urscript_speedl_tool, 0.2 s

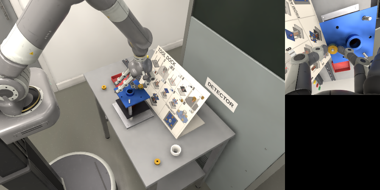R -14 789 761, 0 100 0, -98 0 -20, 23, tips 0 -24 175, 30 124 157, 0 22 178, -30 121 160. Base. Camera 1792, 0 75 66, 100 1 0

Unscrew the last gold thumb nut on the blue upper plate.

speedl(in_tool([0.000, -0.001, -0.035, 0.00, 0.00, 1.98]), a=5)
rq_move(210)
set_thumb([0.000, -0.011, 0.000])
set_index([0.000, 0.000, 0.000])
set_middle([0.000, 0.023, 0.003])
set_ring([0.000, 0.000, 0.000])
set_base([0.000, 0.000, 0.00])
